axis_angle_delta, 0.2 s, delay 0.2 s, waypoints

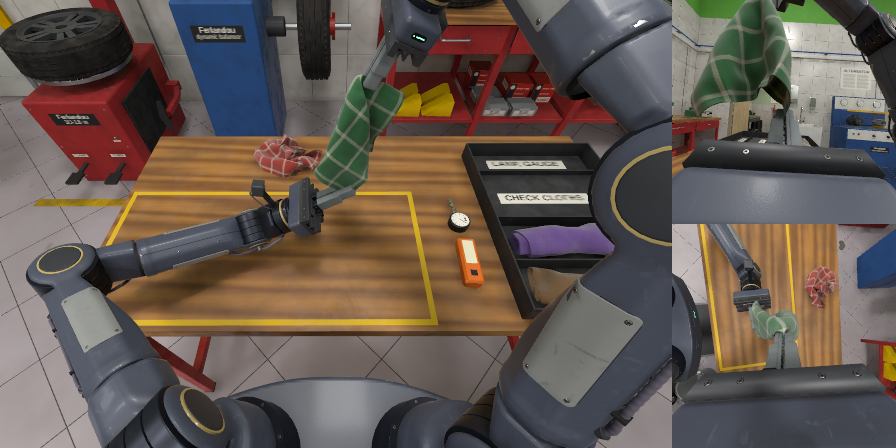R 508 -53 381, 19 37 -91, 98 0 21, 2. L 462 -21 189, 6 -88 47, -100 -7 0, 2. Base. Head 0 52. Camera 48 1 617, 61 0 -79, 0 -100 0

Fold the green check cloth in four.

right position: -1.0 -2.0 -0.5; rotation: -0.96 0.20 -0.20 0.9; gripper: 0.3
left position: 1.0 2.0 1.0; rotation: 0.99 0.07 -0.12 8.5; gripper: 0.0
base: 0.0 0.0 0.0
